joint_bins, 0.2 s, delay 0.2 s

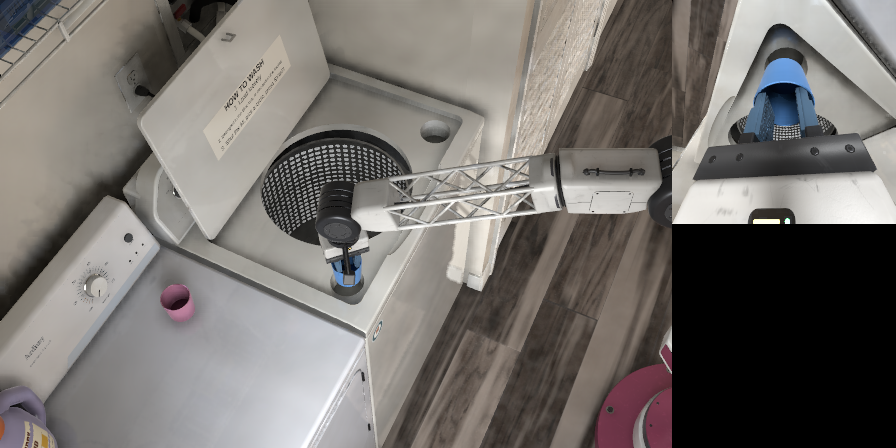R joints -67 11 54 43 0 72 67, 416 922 97, 0 0 -100, 0 100 0, 30. Camera -420 1086 1497, 55 -10 -83, -29 -95 -8

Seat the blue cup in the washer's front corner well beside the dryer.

128 128 128 128 128 128 128 94
